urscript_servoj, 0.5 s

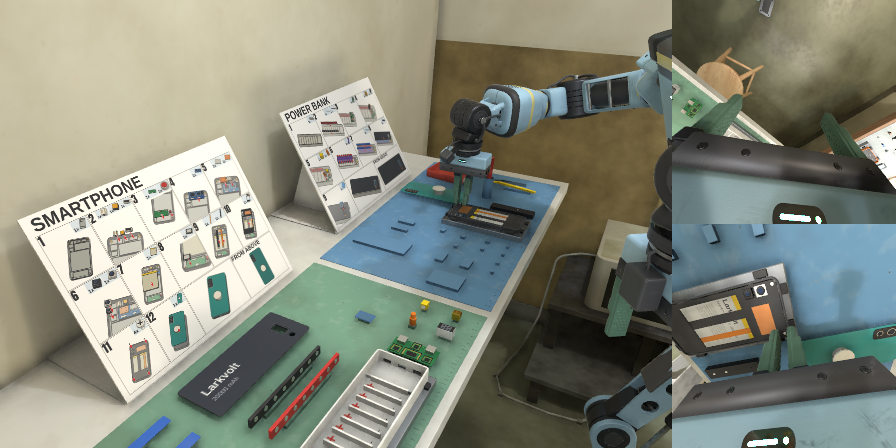R joints 62 64 -51 107 -110 90 -33, 435 -380 860, -1 0 -100, 94 -35 -1, 11. L joints 124 93 -90 138 -80 99 -119, 290 389 1041, 0 0 -100, -25 97 0, 110. Torso joints 454. Base. Camera 530 855 1418, 15 -87 -46, -98 -17 0
servoj([1.0855, 1.1128, -0.8872, 1.8726, -1.9199, 1.5754, -0.5743]) # right
rq_move(230) # right
servoj([2.1624, 1.6248, -1.5708, 2.4136, -1.4043, 1.7358, -2.0814]) # left
rq_move(0) # left
set_torso([0.454])
set_base([0.000, 0.000, 0.0000])

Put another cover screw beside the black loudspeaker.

servoj([1.0437, 1.2162, -0.8617, 1.9997, -1.8753, 1.5568, -0.5288]) # right
